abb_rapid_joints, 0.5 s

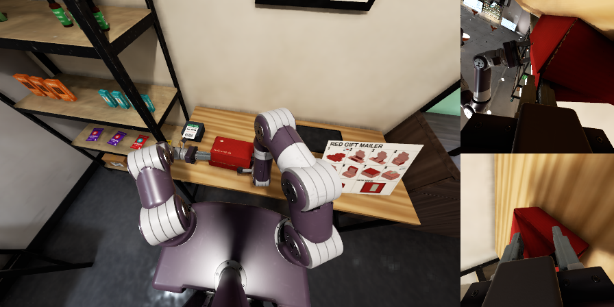R joints -26 39 36 119 21 -63 76, 442 -79 106, 77 3 -64, -59 -36 -72, 48. L joints 30 72 54 22 -116 -104 -136, 433 181 98, 2 -100 0, 96 2 -29, 10. Torso joints 767. Base. Camera 11 10 829, 53 6 -85, 12 -99 0
T_ROB_R: MoveAbsJ [-26.3,39.3,35.7,118.7,20.8,-63.0,76.5], vmax, fine, tool0;
T_ROB_R: g_MoveTo 47.7;
T_ROB_L: MoveAbsJ [30.1,72.4,54.5,22.3,-115.8,-104.3,-135.8], vmax, fine, tool0;
T_ROB_L: g_MoveTo 9.5;
Set_torso [767.2];
Set_base [0.0,0.0,0.0];

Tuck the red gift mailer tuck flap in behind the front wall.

T_ROB_R: MoveAbsJ [-26.3,39.3,35.7,118.7,21.0,-62.8,76.3], vmax, fine, tool0;
T_ROB_R: g_MoveTo 47.4;
T_ROB_L: MoveAbsJ [31.3,73.9,52.8,21.5,-116.5,-105.3,-135.1], vmax, fine, tool0;
T_ROB_L: g_MoveTo 9.8;
